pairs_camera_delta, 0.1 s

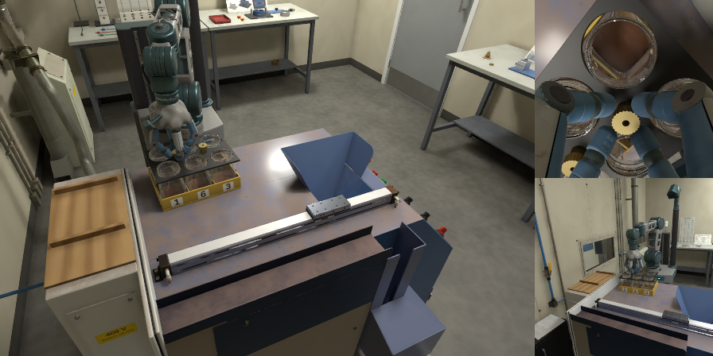R -262 -79 1002, -1 79 62, -43 -56 71, 27, tips 0 -23 156, 23 0 157, 0 23 157, -23 0 156. Base. Camera 696, 1 -79 -62

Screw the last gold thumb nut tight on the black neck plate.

position x=-1 y=+0 z=+0 rotation rx=+0.3 ry=-23.2 rz=-18.2 grip=+1 thumb thumb_x=+0 thumb_y=-1 thumb_z=+0 index index_x=+0 index_y=+0 index_z=+0 middle middle_x=+0 middle_y=+1 middle_z=+0 ring ring_x=-1 ring_y=+0 ring_z=+0 | base forward=+0 left=+0 turn_left=+0.0
